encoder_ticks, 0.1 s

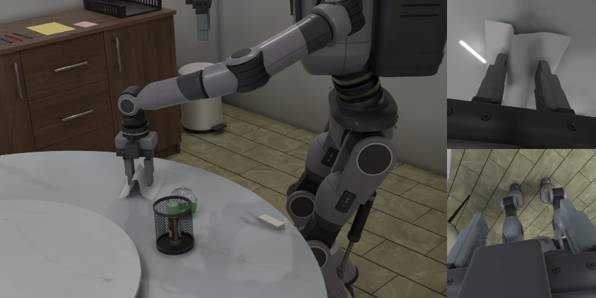R joints 99 3 -78 83 -82 104 -98, 403 29 308, 0 0 -100, 0 -100 0, 94. L joints 70 38 -86 51 -97 74 -84, 554 376 22, -1 0 -100, -99 12 1, 37. Torso joints 374. Camera 272 1851 762, 4 -91 -41, -100 -3 -4
3176,2078,1163,2989,1112,3226,932,94,2847,2485,1071,2632,945,2893,1094,37,374

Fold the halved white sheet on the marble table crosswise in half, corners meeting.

3176,2078,1163,2989,1111,3226,932,94,2853,2489,1072,2641,945,2901,1098,27,374
